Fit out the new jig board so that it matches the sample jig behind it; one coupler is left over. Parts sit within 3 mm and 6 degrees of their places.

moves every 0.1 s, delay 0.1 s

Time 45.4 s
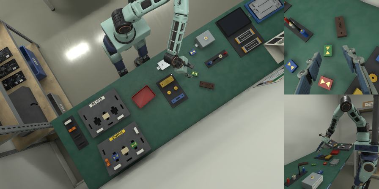C584 R586785330564577495492500400056e543677403

R513501544501482498500e498501511
R512501545501481498500e498501510
R513501545501481498500e498501509
R512501545501482498500e498501509
R512502546501482498500e499502510
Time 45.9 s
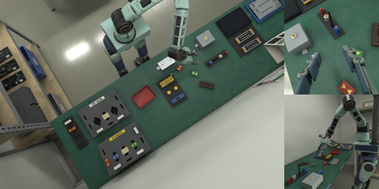C584 R593785355564575518527500404056e541677409

R511510542501483498500e504509508
R510526537501485499500e512521505
R507537524501490500500e517529501
R503541510501495500500e519532497
R500536502
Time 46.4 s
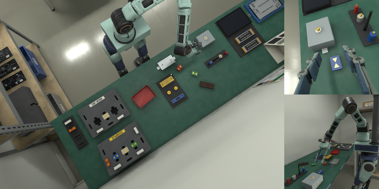C584 R599795376558573536553500415056e545685414

R499525499
R499514500
hold
R500501500
hold
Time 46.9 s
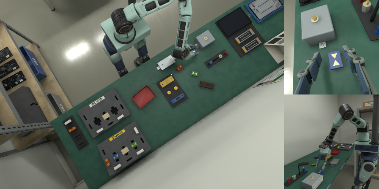C584 R599807376557573538554501416056e550694411

hold
R500505500499500500500
R501510499
R501514499499501501500
R501517499
R500514500499500501500
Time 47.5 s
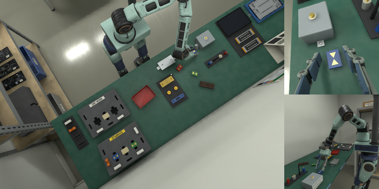C584 R599811376557574536554500416056e551697411

R499510500
R500505500
hold
hold
R500499500500500500468
